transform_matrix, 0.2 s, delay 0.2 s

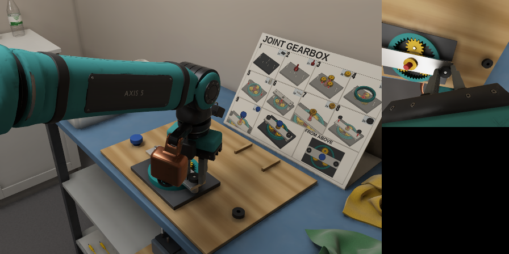R 505 -29 67, 0 0 -100, 17 -99 0, 27. Camera -35 -408 591, 70 50 -51, 58 -81 -1
matrix: 0.986 0.168 0.002 0.505 0.168 -0.986 0.000 -0.029 0.002 0.001 -1.000 0.067; gripper: 0.027

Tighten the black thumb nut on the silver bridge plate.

matrix: 0.985 0.170 0.000 0.505 0.170 -0.985 -0.001 -0.030 0.000 0.001 -1.000 0.068; gripper: 0.040
